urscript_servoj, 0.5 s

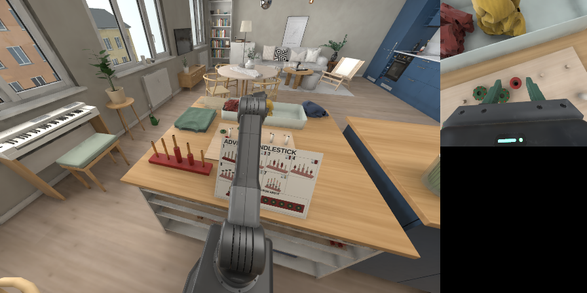R joints -6 66 32 -12 51 -156, 906 -16 132, 52 -11 -85, -22 -97 -1, 53. Torso joints 455. Base. Head 15 40. Camera -84 21 666, 74 19 -65, 25 -97 0
servoj([-0.1010, 1.1594, 0.5595, -0.2146, 0.8967, -2.7234])
rq_move(132)
set_torso([0.455])
set_base([0.000, 0.000, 0.0000])
set_head([0.2562, 0.6999])

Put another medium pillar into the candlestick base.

servoj([-0.0917, 1.1958, 0.5422, -0.2165, 0.8750, -2.7261])
set_head([0.2532, 0.6995])
